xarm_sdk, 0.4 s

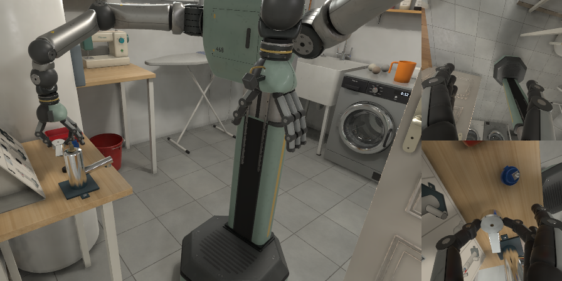R 598 -389 89, 0 0 -100, -92 40 0, 36, tips 0 -27 144, 23 77 145, 0 27 146, -23 78 145. L 422 332 332, 0 0 -100, 0 -100 0, 126, tips 0 76 145, 23 -74 147, 0 -74 147, -23 -74 147. Base. Camera 913 621 573, -67 -60 -44, -68 73 5
right.set_servo_cartesian([598.2, -389.2, 89.2, 179.9, -0.1, -113.7])
right.set_gripper_position(245)
right.move_thumb(0.0, -27.5, 144.1)
right.move_index(23.0, 77.4, 145.1)
right.move_middle(0.0, 26.5, 145.7)
right.move_ring(-23.0, 78.4, 144.8)
left.set_servo_cartesian([422.1, 331.5, 331.8, -179.9, 0.1, 0.0])
left.set_gripper_position(850)
left.move_thumb(0.0, 75.7, 144.9)
left.move_index(23.0, -74.1, 146.5)
left.move_middle(0.0, -74.1, 146.5)
left.move_ring(-23.0, -74.1, 146.5)
base.move(0.0, 0.0, 0.0)

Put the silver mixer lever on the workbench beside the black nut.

right.set_servo_cartesian([595.2, -412.2, 28.0, 180.2, -0.2, -142.5])
right.set_gripper_position(146)
right.move_thumb(0.0, 1.0, 133.3)
right.move_index(23.0, 78.2, 144.9)
right.move_middle(0.0, -14.4, 126.0)
right.move_ring(-23.0, 78.4, 144.7)
left.set_servo_cartesian([422.2, 331.3, 331.9, -180.0, 0.1, 0.0])
base.move(-0.1, 0.0, 0.0)
